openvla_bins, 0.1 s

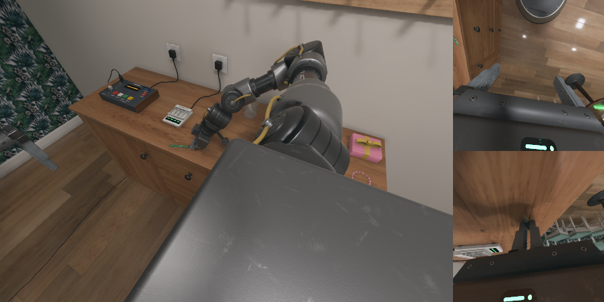R -143 -23 787, -56 48 68, -10 77 -63, 8. L -347 65 297, 0 63 78, -45 69 -56, 110. Camera 612, 0 -63 -78

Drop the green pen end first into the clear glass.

129 120 120 130 127 127 0 128 128 128 128 128 128 255
